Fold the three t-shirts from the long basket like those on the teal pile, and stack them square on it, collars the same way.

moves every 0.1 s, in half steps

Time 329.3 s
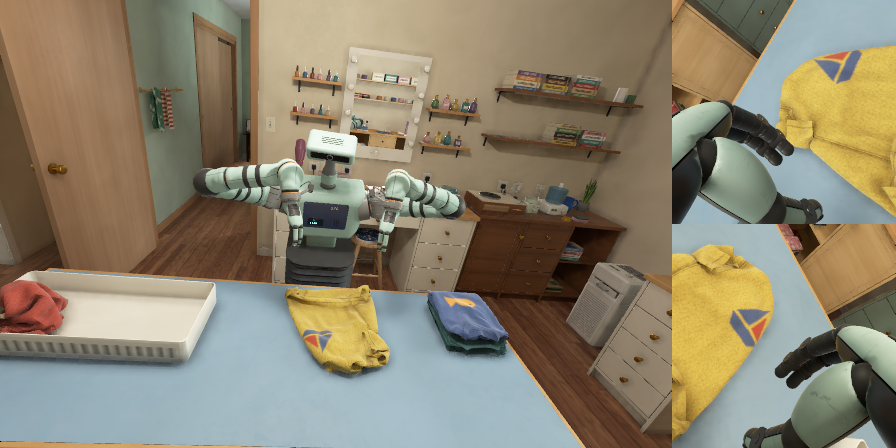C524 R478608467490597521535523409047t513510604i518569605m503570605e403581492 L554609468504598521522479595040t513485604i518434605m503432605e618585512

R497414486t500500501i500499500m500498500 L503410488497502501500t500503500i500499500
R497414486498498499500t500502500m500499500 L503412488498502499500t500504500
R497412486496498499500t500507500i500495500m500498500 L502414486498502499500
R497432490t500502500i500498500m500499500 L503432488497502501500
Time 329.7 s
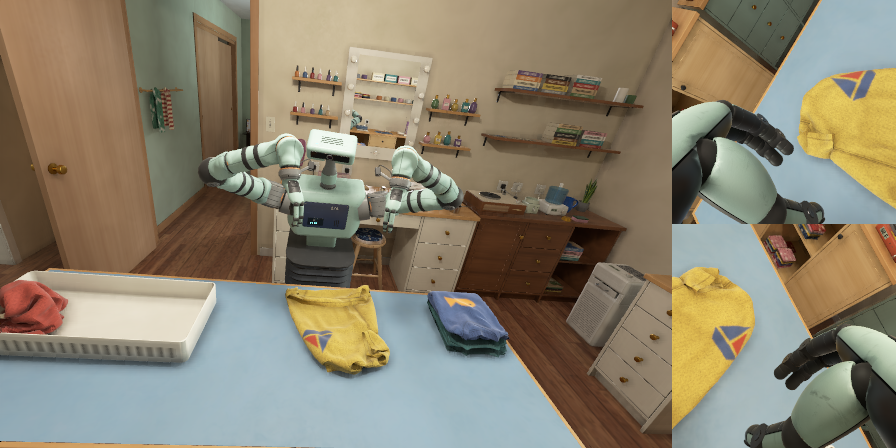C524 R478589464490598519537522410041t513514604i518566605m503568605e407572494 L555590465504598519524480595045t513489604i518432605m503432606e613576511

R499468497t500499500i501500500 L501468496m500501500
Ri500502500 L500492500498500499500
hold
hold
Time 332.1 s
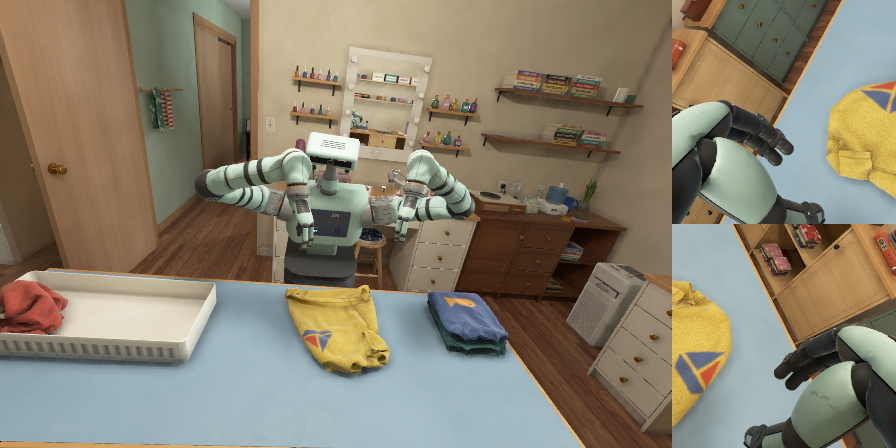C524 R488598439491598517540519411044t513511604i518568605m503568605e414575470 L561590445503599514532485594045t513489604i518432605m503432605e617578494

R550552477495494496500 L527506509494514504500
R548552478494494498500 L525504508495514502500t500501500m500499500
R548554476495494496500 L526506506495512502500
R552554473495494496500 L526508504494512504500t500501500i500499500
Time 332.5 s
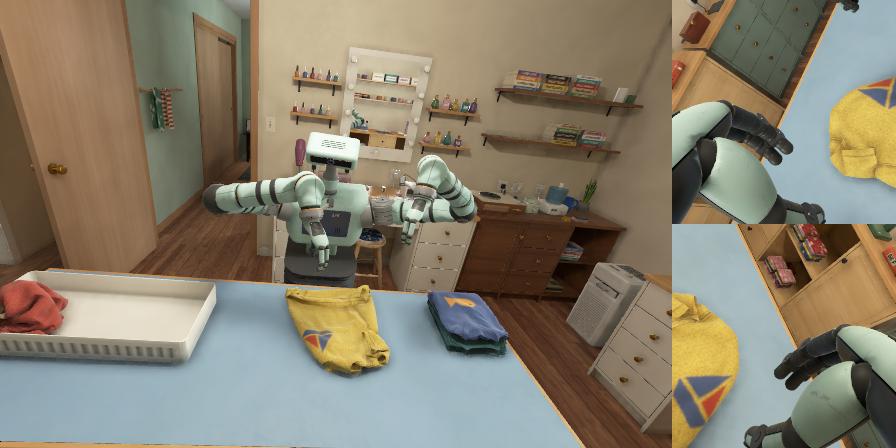C524 R499610433492599513545516412044t513511604i518568605m503568605e422583464 L567592445501600510541491591047t513490604i518431605m503431605e622583499

R552554473495494496500 L528508505494514504500
R549554475493494495500i500499500m500499500 L528508505495514502500t500501500i500499500m500499500
R549554475493496497500e541556478 L528506505495512502500
R547554474494496498500 L526506504494512504500t500501500i500499500
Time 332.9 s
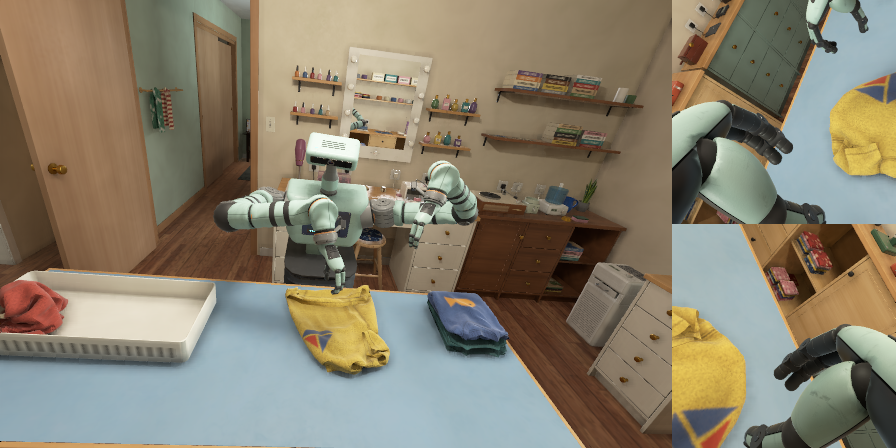C524 R511623426493599509549512413043t513511604i518567605m503567605e431593458 L573595445499600505551496586048t513491604i518430605m503430605e627587505

R550554473495494496500 L526508504494512504500
R550552473493494495500 L526506504495512502500t500501500i500499500m500499500
R549554475493494495500 L526506504495512502500
R549552475495494496500 L526508506494514504500t500501500i500499500
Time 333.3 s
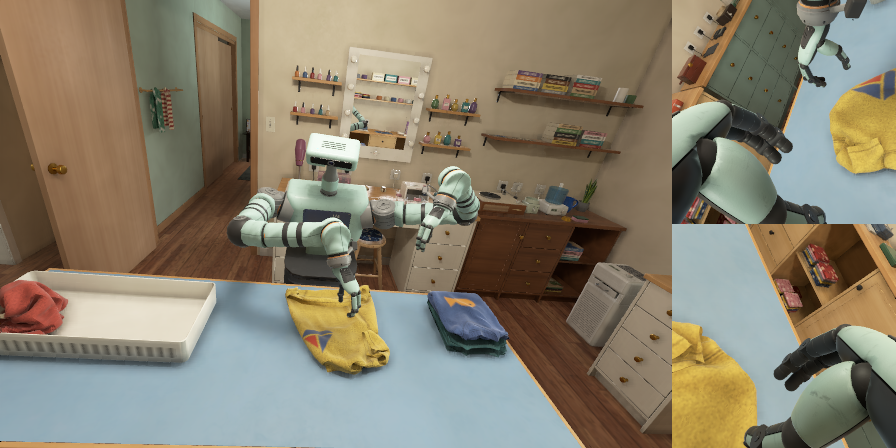C524 R523636420495600506553508416043t513511604i518567605m503567605e441603456 L579597445497600500559502581050t512492604i518429605m503429605e631590512

R547552474494494498500 L526508506494514504500
R547554474493494497500 L528508505493512501500t500501500m500499500
R549556475493494495500 L528508505493512501500
R550554473495496496500 L526506504495512502500t500501500i500499500
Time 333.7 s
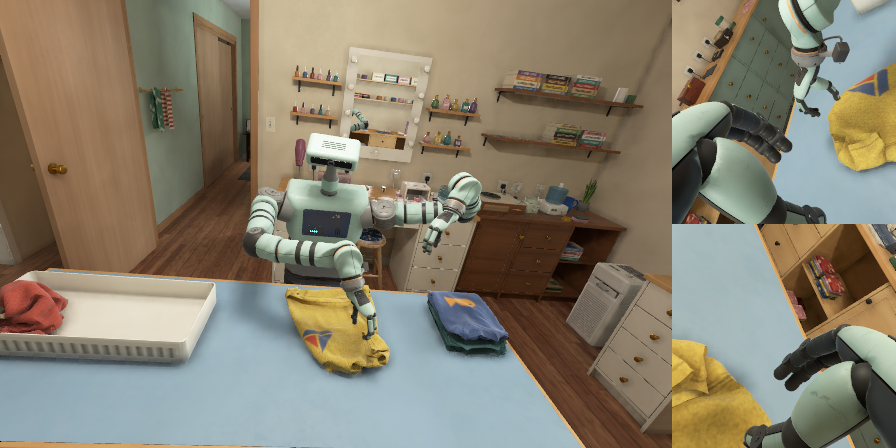C524 R534649413496600503557505418043t513511604i518567605m503567605e452612456 L586599445494600496567507574051t512492604i518429605m503428605e633591520

R550554473494496498500 L526506504495512502500
R545550473493494497500 L525506503494512504500
R526530484 L514502503497508503500
hold
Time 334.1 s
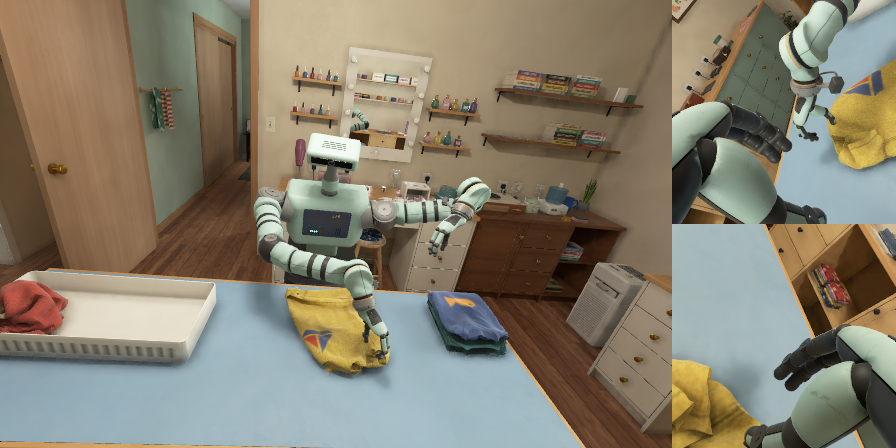C524 R542658408497600500560502420043t513511604i518567605m503567605e463617458 L590601445491599493572511569052t512493604i518428605m503428605e634590526

Le503512488
hold
R499496504
hold
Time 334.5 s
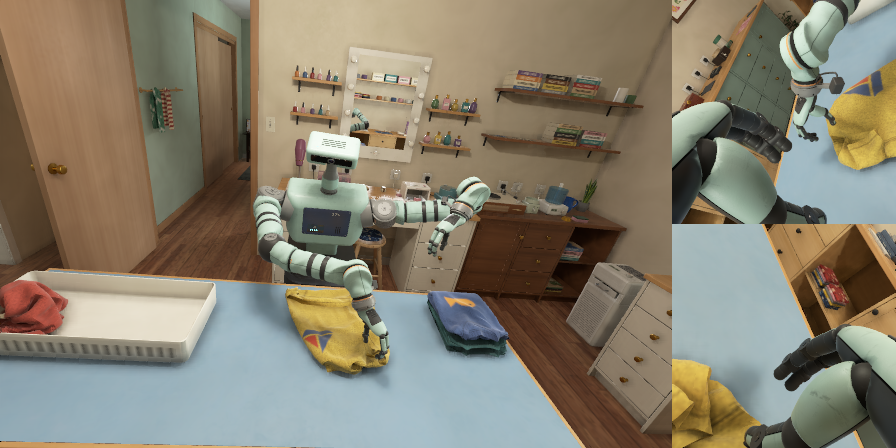C524 R542658409498600500559501420043t513511604i518567605m503567605e463617459 L590601445492599493572511569052t512493604i518428605m503428605e634591525

hold
R498496499
R496494500
hold
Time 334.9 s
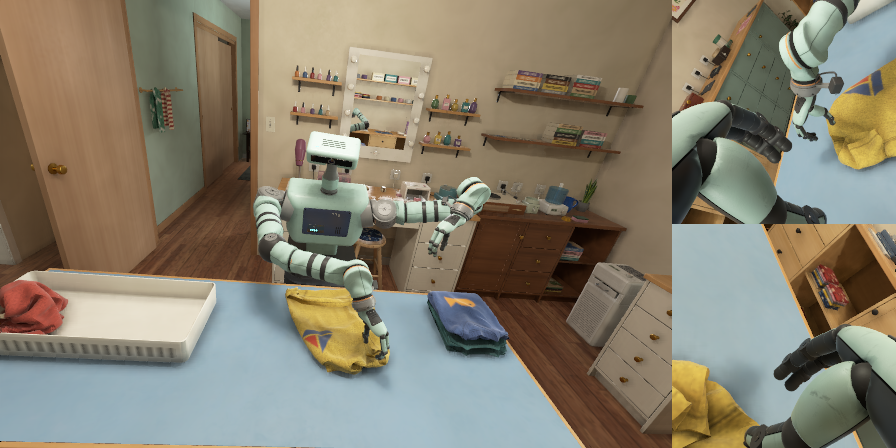C524 R542658408498600500559501420043t513511604i518567605m503567605e463617459 L590601445492599493572511569052t512493604i518428605m503428605e634591525

hold
hold
R494512498
R489526496t500506500i500496500m500498500
R487530495t500502500i500498500
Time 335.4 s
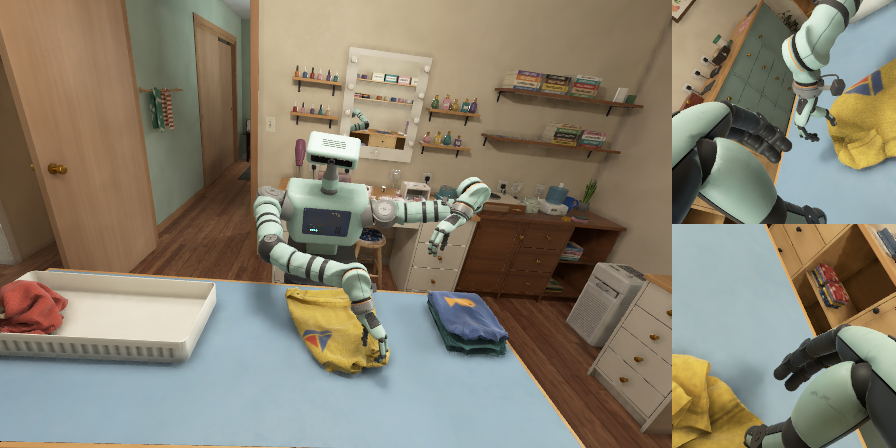C524 R541661407498600500559501420041t513512605i518566605m503567605e463619459 L590601445492599493572511569052t512493604i518428605m503428605e634591525

R487530495t501508499i500495499m500497499
R492534499t500501500i500499500m500499500
R497538503t500499500m500499500
R499538504
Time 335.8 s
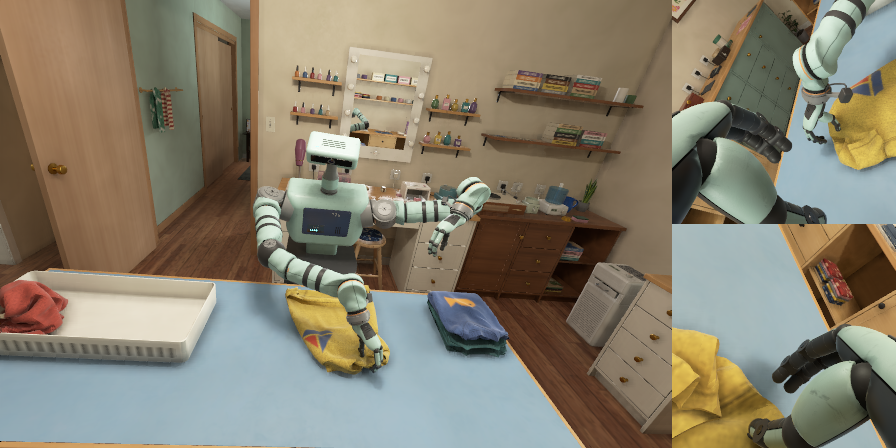C524 R540670406498600500559501420035t513516604i518563605m503564605e463623460 L590601445492599493572511569052t512493604i518428605m503428605e634591525

R499536504i500501500
R497520503
hold
R497502503
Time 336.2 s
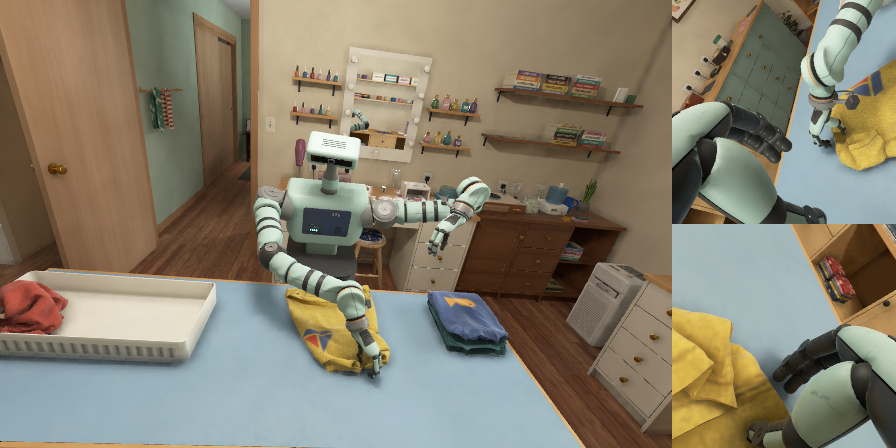C524 R540674406498600500559501420037t513515604i518564605m503564605e463626461 L590601445492599493572511569052t512493604i518428605m503428605e634591525

Rt500502500i500497500m500497500
Rt500504500m500499500
Rt501518497i500489498m500495499
Rt500501500i500499500m500499500
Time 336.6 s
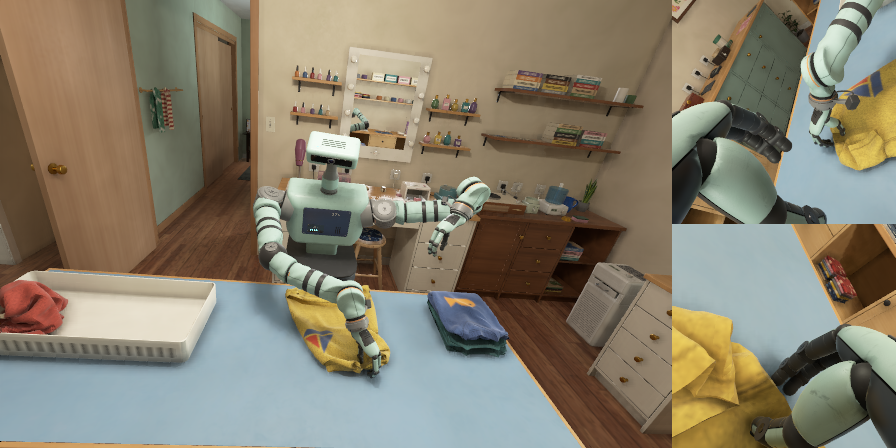C524 R540675407498600500559501420024t513522603i518557604m503561605e463626461 L590601445492599493572511569052t512493604i518428605m503428605e634591525

Rt501513497i500492498m500494499
Rt500494501i500503501m500500501
Rt500497502i500500501m500499501
Rt500502500i500499500m500499500
Rt502518494i500487496m500493497
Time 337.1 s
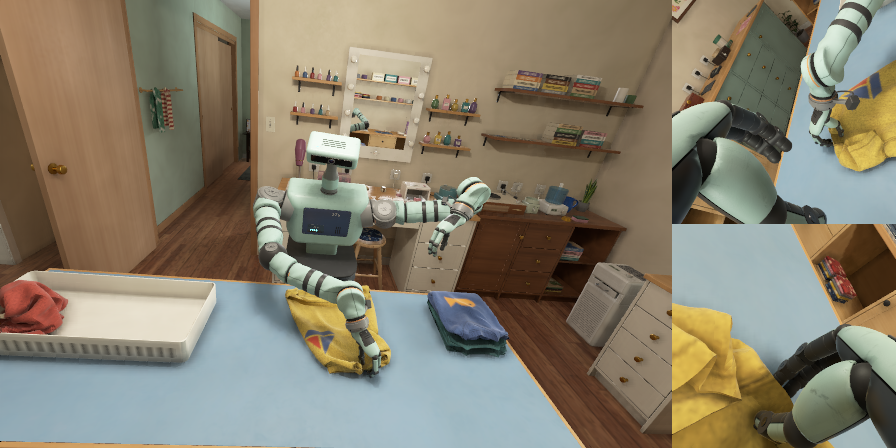C524 R540675406498600500559501420020t513524604i518556605m503558605e463626461 L590601445492599493572511569052t512493604i518428605m503428605e634591525

Rt504530487i499479492m501488496
Rt503522491i499486495m500492497
Rt501508498i500494499m500496500
hold
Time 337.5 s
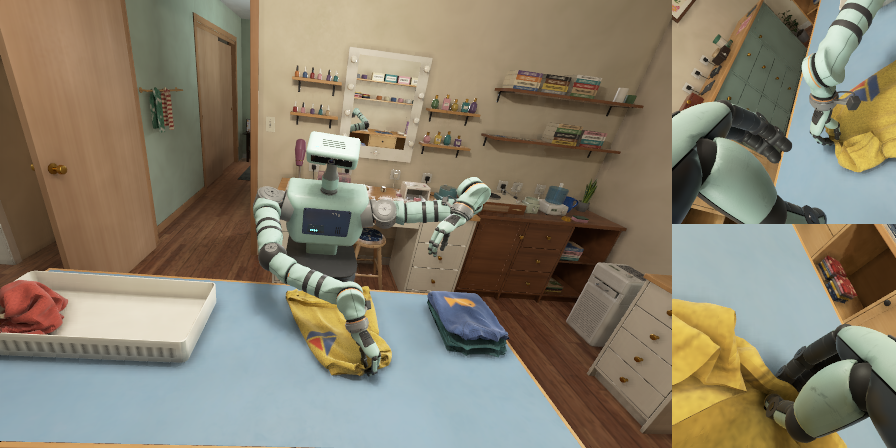C524 R540675406498600500559501420000t514537600i517548603m503550603e463626461 L590601445492599493572511569052t512493604i518428605m503428605e634591525

Rt501509497i500492498m500497500
Rt501513494i499488496m500495499
Rt503523487i499482491m500491497
Rt504526485i499479490m501490496
Rt504528483i499478489m501490496
Rt504529482i499477488
Rt504529481i498476487m500489495
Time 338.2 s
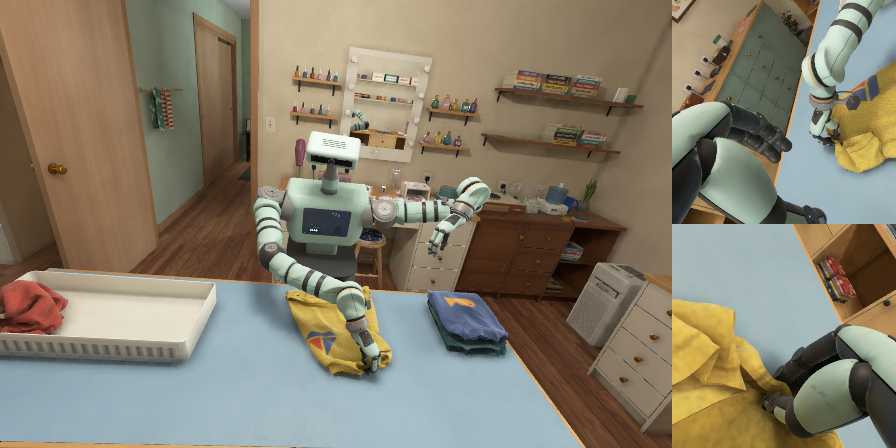C524 R540675406498600500559501420000t514537602i517548604m504546604e463626461 L590601445492599493572511569052t512493604i518428605m503428605e634591525

Rt504530481i498475487
Rt504530480
hold
Ri498474486m500489494
hold
Rt504531480
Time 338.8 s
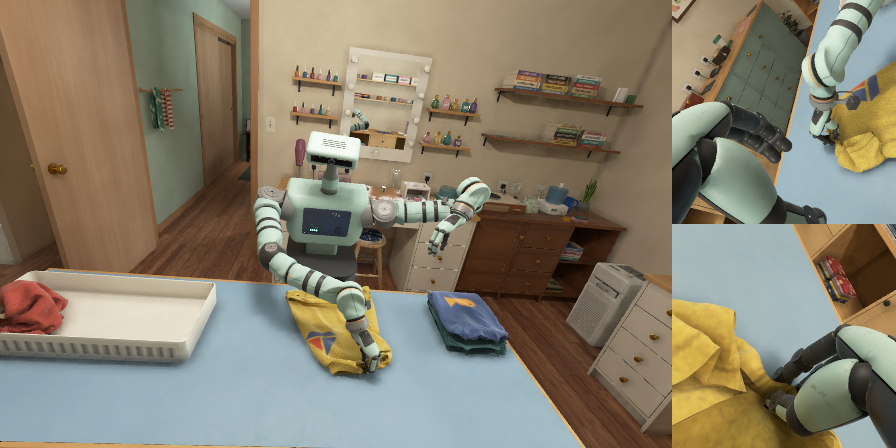C524 R540675406498600500559501420000t513540601i518547605m502542602e463626461 L590601445492599493572511569052t512493604i518428605m503428605e634591525

Ri498474485m503492496
hold
R497498503t505529480m502491496
hold
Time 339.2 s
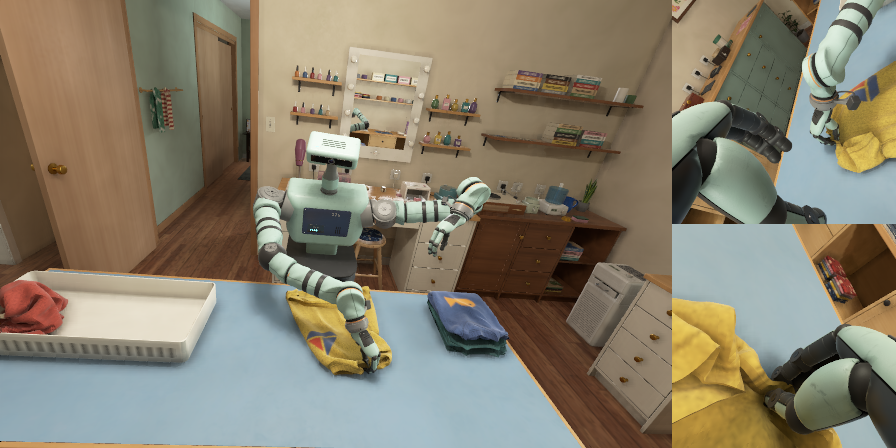C524 R540675407498600500559501420000t515540601i519548605m507544603e463626461 L590601445492599493572511569052t512493604i518428605m503428605e634591525

hold
hold
hold
Ri497472484
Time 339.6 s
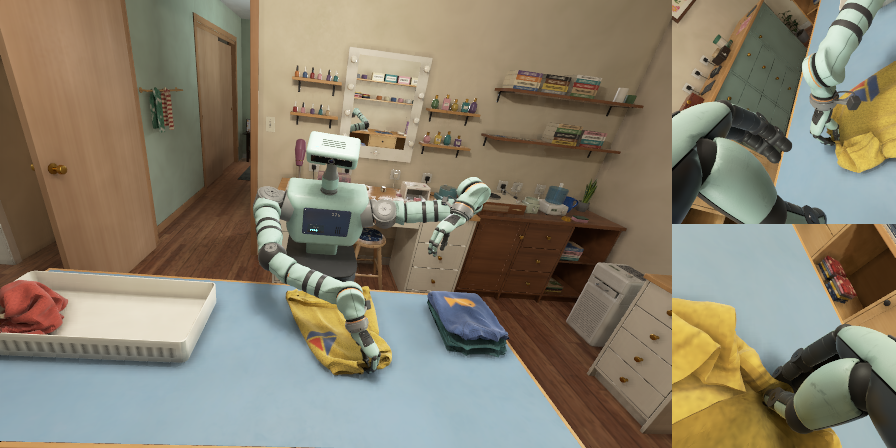C524 R540675407498600500559501420000t516540601i519548606m506543603e463626461 L590601445492599493572511569052t512493604i518428605m503428605e634591525

hold
hold
hold
hold
R493470508499498497500
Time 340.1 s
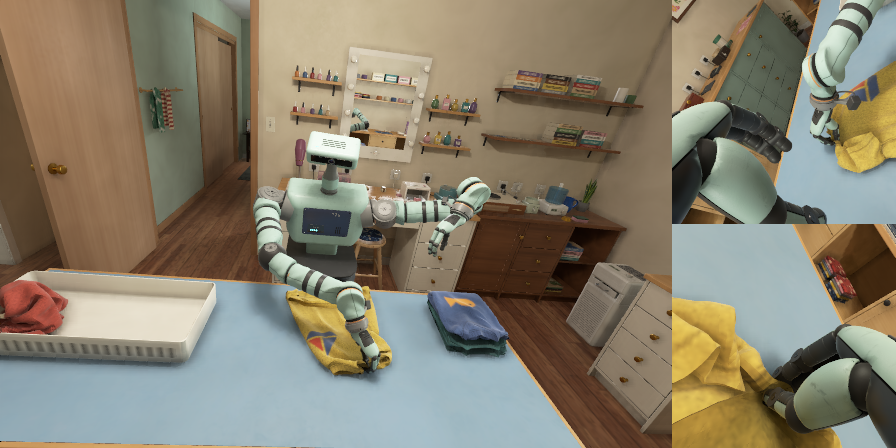C524 R540675407498600500559501420000t516540601i519548606m506543603e463626461 L590601445492599493572511569052t512493604i518428605m503428605e634591525

R488442513497498497500
R485434516497498497500
R485434516497498497500
R488434514496496499500
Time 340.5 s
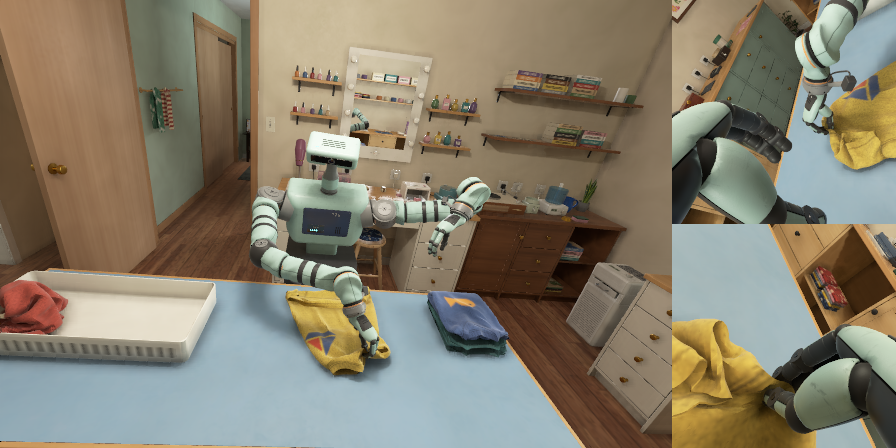C524 R537663409500600497561497421000t516540601i519548606m506542603e456622458 L590601445492599493572511569052t512493604i518428605m503428605e634591525

R488434513496496499500e480468490
R487436512497498497500
R487436512497498497500
R487434512497496497500
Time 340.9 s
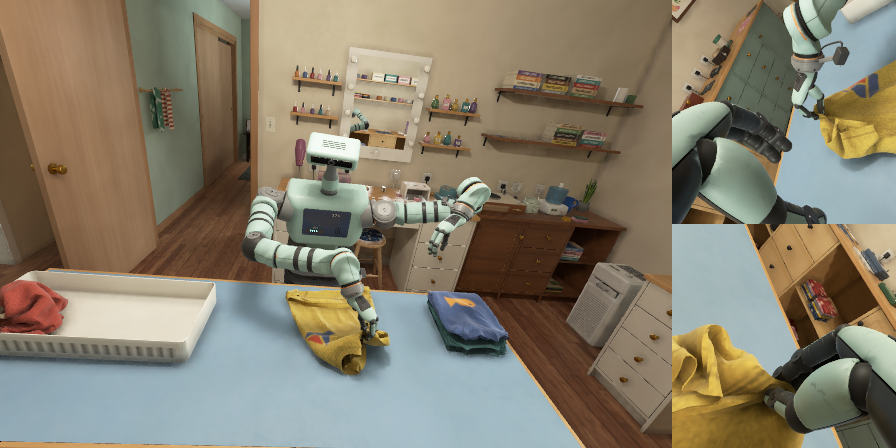C524 R535649411502600494562494422000t516540601i519548606m506542603e451615456 L590601445492599493572511569052t512493604i518428605m503428605e634591525

R486436514497496497500
R483432515496492494500
R480428518495488491500
R476428516495486491500
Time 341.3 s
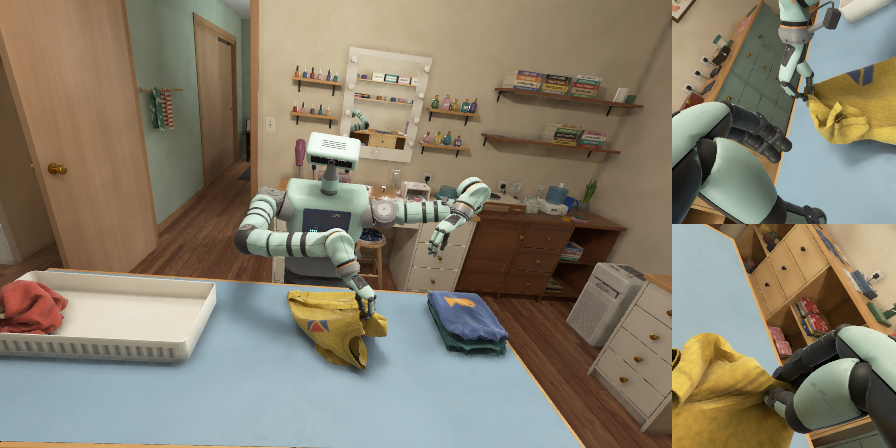C524 R531634414507599490567488426000t516540601i519548606m506542603e444609456 L590601445492599493572511569052t512493604i518428605m503428605e634591525

R478428517495486491500
R480426518493486491500
R480426518493486491500
R480428518495486491500
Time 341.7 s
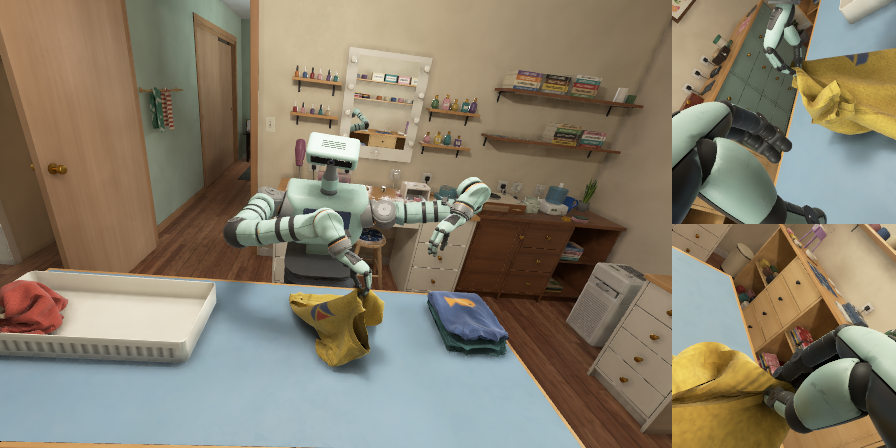C524 R527619417515598486573480435000t516540601i519548606m506542603e437604456 L590601445492599493572511569052t512493604i518428605m503428605e634591525

R480428518495486491500
R478428517493486491500
R478428517493486491500
R478428517493486491500
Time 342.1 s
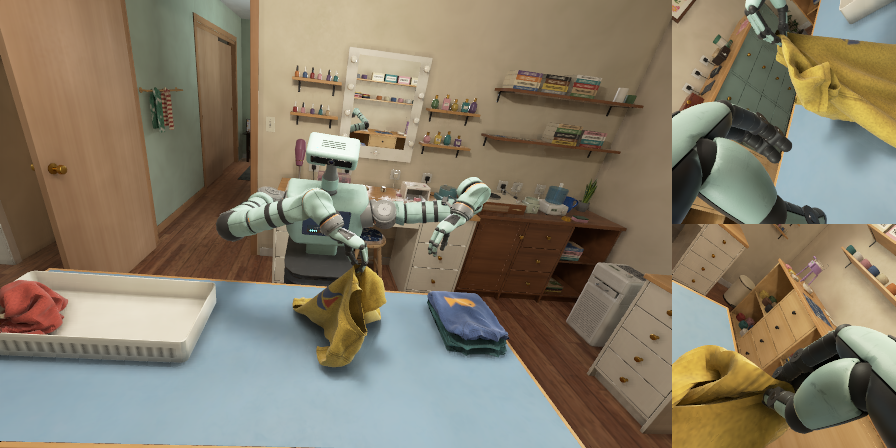C524 R523603420523596483578471444000t516540601i519548606m506542603e432600457 L590601445492599493572511569052t512493604i518428605m503428605e634591525

R478430517493486491500
R479430520493486491500
R479428520493486491500
R480428518495486491500
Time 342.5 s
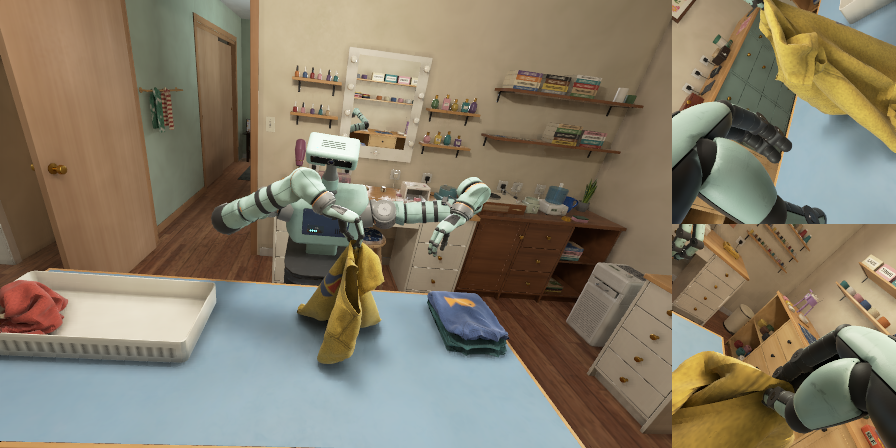C524 R519588424532593481581463455000t517540601i518548606m506542603e429595459 L590601445492599493572511569052t512493604i518428605m503428605e634591525

R480428518495486491500 L499498502
R481426516494484489500i497472484 L503496497497506503500
R481424514496480488500 L507494492494512509500
R481424514499478487500m498492495 L509494489494512510500
